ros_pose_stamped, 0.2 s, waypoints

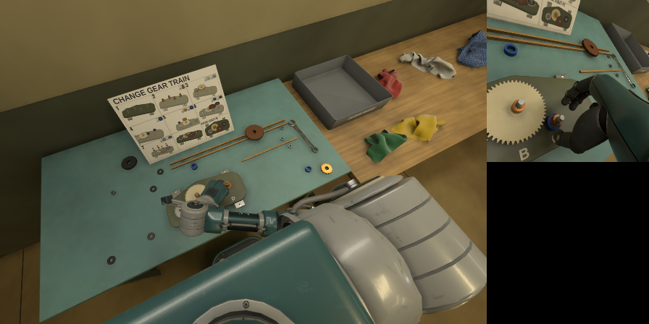R 335 -16 925, 4 -1 -100, 71 -71 4, 40, tips 16 19 124, 24 74 125, 6 74 125, -10 40 65, -22 39 60. Base. Camera 109 -28 1615, 40 -19 -90, -43 -90 0
pose: {position: {x: 0.3353, y: -0.0158, z: 0.9253}, orientation: {x: 0.924, y: 0.382, z: 0.017, w: 0.015}}
gripper: {position: 0.0395}
thumb: {thumb_x: 0.0155, thumb_y: 0.0194, thumb_z: 0.1240}
index: {index_x: 0.0239, index_y: 0.0740, index_z: 0.1253}
middle: {middle_x: 0.0059, middle_y: 0.0739, middle_z: 0.1251}
ring: {ring_x: -0.0099, ring_y: 0.0397, ring_z: 0.0651}
little: {little_x: -0.0216, little_y: 0.0391, little_z: 0.0598}
base: {forward: 0.0000, left: 0.0000, turn_left: 0.000}

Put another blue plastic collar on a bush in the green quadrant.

pose: {position: {x: 0.3311, y: -0.0530, z: 0.9441}, orientation: {x: 0.913, y: 0.407, z: 0.014, w: 0.016}}
gripper: {position: 0.0397}
thumb: {thumb_x: 0.0156, thumb_y: 0.0187, thumb_z: 0.1240}
index: {index_x: 0.0238, index_y: 0.0740, index_z: 0.1253}
middle: {middle_x: 0.0059, middle_y: 0.0740, middle_z: 0.1251}
ring: {ring_x: -0.0099, ring_y: 0.0404, ring_z: 0.0654}
little: {little_x: -0.0214, little_y: 0.0391, little_z: 0.0600}
base: {forward: 0.0001, left: 0.0002, turn_left: 0.000}
